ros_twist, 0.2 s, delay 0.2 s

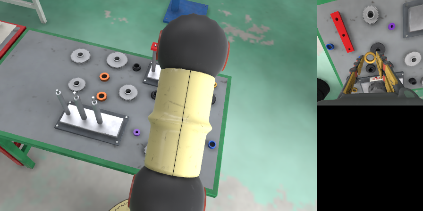R 567 69 142, 0 -1 -100, 11 99 -1, 40. Base. Camera 19 28 1007, 53 9 -85, 29 -96 7

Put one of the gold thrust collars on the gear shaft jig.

twist: {linear: {x: -0.062, y: 0.205, z: 0.112}, angular: {x: -0.01, y: 0.00, z: 0.07}}
gripper: {position: 0.032}
cmd_vel: {linear: {x: 0.000, y: 0.000}, angular: {z: 0.00}}
